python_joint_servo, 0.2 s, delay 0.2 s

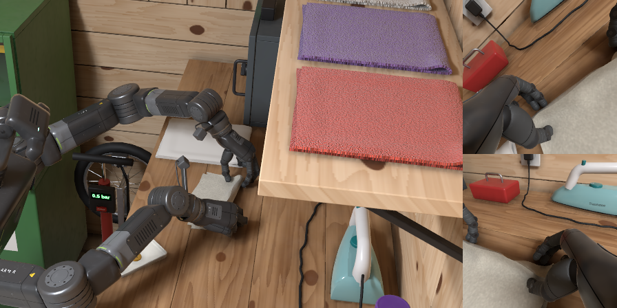R joints 125 21 -87 83 -107 52 -97, 686 67 17, 8 59 -80, 100 -1 10, 31, tips 16 24 124, 24 69 125, 6 71 125, -10 40 66, -21 39 60. L joints 129 43 -85 76 85 -76 27, 695 244 15, -1 -3 -100, -99 16 0, 32, tips 15 -22 124, 24 -67 126, 6 -71 125, -10 -41 66, -22 -39 60. Torso joints 77. Camera 805 -1278 1103, -7 83 -55, 99 12 5
right.servo_j([2.174, 0.358, -1.519, 1.445, -1.872, 0.909, -1.693])
right.gripper.move(0.031)
right.move_thumb(0.016, 0.024, 0.124)
right.move_index(0.024, 0.069, 0.125)
right.move_middle(0.006, 0.071, 0.125)
right.move_ring(-0.010, 0.040, 0.066)
right.move_little(-0.021, 0.039, 0.060)
left.servo_j([2.248, 0.743, -1.486, 1.327, 1.475, -1.323, 0.464])
left.gripper.move(0.032)
left.move_thumb(0.015, -0.022, 0.124)
left.move_index(0.024, -0.067, 0.126)
left.move_middle(0.006, -0.071, 0.125)
left.move_ring(-0.010, -0.041, 0.066)
left.move_little(-0.022, -0.039, 0.060)
torso.move(0.077)

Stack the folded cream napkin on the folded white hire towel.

right.servo_j([2.179, 0.361, -1.519, 1.461, -1.876, 0.917, -1.681])
right.gripper.move(0.018)
right.move_thumb(0.015, 0.031, 0.124)
right.move_index(0.024, 0.061, 0.125)
right.move_middle(0.007, 0.063, 0.125)
right.move_ring(-0.010, 0.041, 0.066)
right.move_little(-0.022, 0.040, 0.059)
left.servo_j([2.251, 0.760, -1.484, 1.357, 1.473, -1.327, 0.478])
left.gripper.move(0.018)
left.move_thumb(0.015, -0.029, 0.124)
left.move_index(0.024, -0.057, 0.125)
left.move_middle(0.006, -0.064, 0.125)
left.move_little(-0.021, -0.039, 0.060)
torso.move(0.076)
